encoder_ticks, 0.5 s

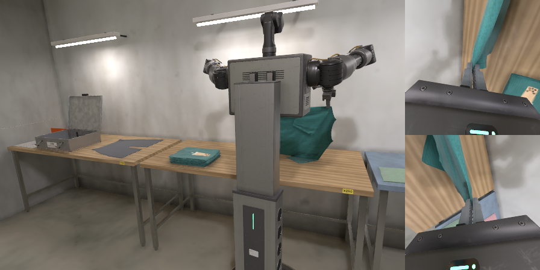R joints 102 22 -106 83 -68 -10 -118, 685 -190 400, 44 -1 -90, 90 -2 44, 4. L joints 107 43 -117 75 -56 2 -147, 700 422 400, 43 -1 -90, -90 2 -43, 5. Torso joints 939. Base. Camera -1199 -413 646, 82 53 -23, 54 -84 -6
3212,2298,843,2993,1271,1932,710,4,3260,2540,717,2898,1411,2072,370,5,939,0,0,2048

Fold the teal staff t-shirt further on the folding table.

3165,2332,834,3127,1270,1868,795,6,3223,2612,713,3036,1426,2001,413,0,939,0,0,2048
